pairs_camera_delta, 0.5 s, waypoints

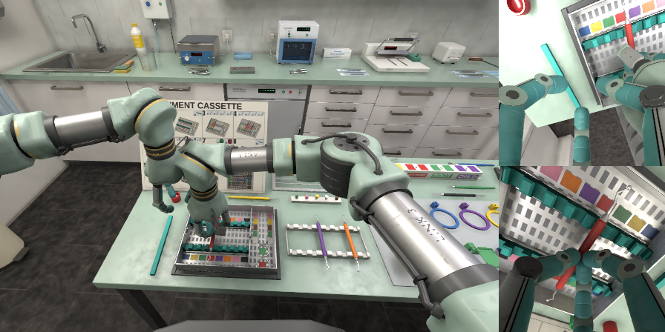R -101 173 617, 0 76 65, -100 -3 4, 3, tips 0 -11 147, 6 6 147, -6 6 147. L -184 85 577, 0 76 64, 99 -8 10, 36, tips 0 26 147, 23 -13 147, -23 -13 146. Base. Head 0 40. Camera 572, 0 -76 -65

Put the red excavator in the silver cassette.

R: position x=-1 y=+6 z=+6 rotation rx=+1.0 ry=+0.1 rz=+0.0 grip=-3 thumb thumb_x=+0 thumb_y=+6 thumb_z=-3 index index_x=-5 index_y=-5 index_z=-4 middle middle_x=+6 middle_y=-6 middle_z=-4 | L: position x=+0 y=+0 z=-1 grip=+1 thumb thumb_x=+0 thumb_y=+1 thumb_z=+0 index index_x=+0 index_y=+0 index_z=+0 middle middle_x=+0 middle_y=+0 middle_z=+0 | base forward=+0 left=+0 turn_left=+0.0
